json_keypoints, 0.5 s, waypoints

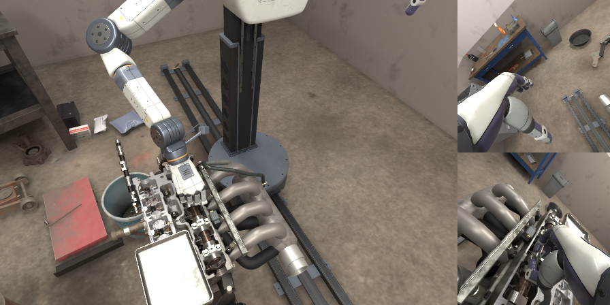R 434 -440 740, 0 -1 -100, 99 10 0, 6, tips 17 32 106, 18 63 108, 7 44 74, -10 40 66, -22 39 59. L 625 -13 1258, 0 0 -100, -100 0 0, 96, tips 15 12 123, 21 -106 124, 4 -106 125, -13 -107 122, -28 -104 102. Base. Camera 920 -563 1474, -61 29 -74, 44 90 -1
{"right": {"points": [434.5, -439.6, 859.8, 420.8, -441.9, 739.8, 447.2, -439.1, 739.7], "thumb": [17.1, 31.8, 106.0], "index": [17.8, 62.9, 108.1], "middle": [6.5, 43.6, 74.0], "ring": [-9.7, 40.4, 65.7], "little": [-21.7, 39.3, 59.2]}, "left": {"points": [625.3, -13.4, 1378.1, 567.3, -13.3, 1258.1, 683.3, -13.3, 1258.1], "thumb": [15.0, 12.0, 123.1], "index": [21.1, -105.6, 124.2], "middle": [4.0, -106.2, 125.3], "ring": [-12.6, -106.9, 121.5], "little": [-28.2, -104.4, 102.2]}, "base": [0.0, 0.0, 0.000]}

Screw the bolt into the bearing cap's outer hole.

{"right": {"points": [436.0, -442.2, 861.0, 426.2, -451.0, 740.9, 446.4, -433.7, 741.0], "thumb": [17.1, 31.1, 105.8], "index": [17.3, 62.8, 107.9], "middle": [6.5, 43.9, 73.5], "ring": [-9.8, 40.3, 65.2], "little": [-21.5, 39.4, 59.3]}, "left": {"points": [625.0, -12.9, 1378.3, 566.9, -12.9, 1258.3, 682.9, -12.9, 1258.3]}, "base": [-0.2, 0.0, 0.000]}
